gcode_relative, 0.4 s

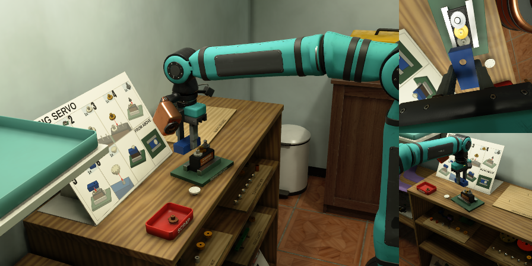R 619 -144 117, 0 1 -100, -90 44 0, 35. Camera 333 997 688, 19 -89 -42, -98 -19 -4

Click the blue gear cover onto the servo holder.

G91 G1 X-19.1 Y-33.4 Z-4.9 A0.0 B0.0 C0.0 S0.2
